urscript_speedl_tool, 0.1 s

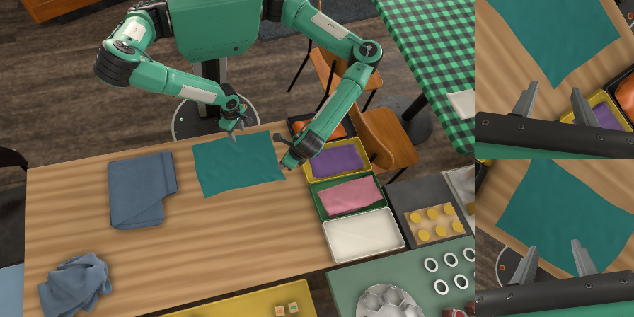R 36 1112 606, 21 97 -14, -55 0 -84, 50. L 213 1113 493, -22 97 14, 55 0 83, 50. Base. Camera 1293, 3 91 41, 100 -3 0

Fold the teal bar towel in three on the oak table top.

speedl(in_tool([0.011, -0.125, 0.077, -0.22, 0.02, 0.56]), a=5) # right
rq_move(139) # right
speedl(in_tool([-0.007, -0.003, 0.060, -0.15, 0.04, 0.69]), a=5) # left
rq_move(139) # left
set_base([0.000, 0.000, 0.00])
